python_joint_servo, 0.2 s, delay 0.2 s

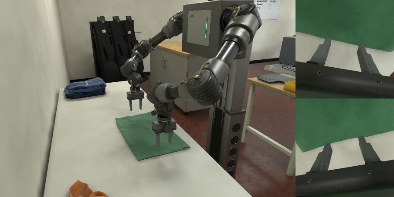R joints 48 38 -81 93 -71 -33 45, 419 -269 864, 0 0 -100, 100 2 0, 56. L joints 52 27 -90 94 -73 -34 62, 403 185 863, 0 0 -100, -100 -2 0, 56. Torso joints 941. Base. Camera 757 998 1446, -30 -88 -36, -94 33 -2
right.servo_j([0.831, 0.662, -1.413, 1.622, -1.243, -0.579, 0.794])
right.gripper.move(0.056)
left.servo_j([0.908, 0.477, -1.575, 1.635, -1.265, -0.597, 1.088])
left.gripper.move(0.056)
torso.move(0.941)
base.move(0.000, 0.000, 0.000)

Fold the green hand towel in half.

right.servo_j([0.808, 0.630, -1.423, 1.525, -1.173, -0.576, 0.700])
left.servo_j([0.875, 0.468, -1.584, 1.565, -1.196, -0.604, 1.011])
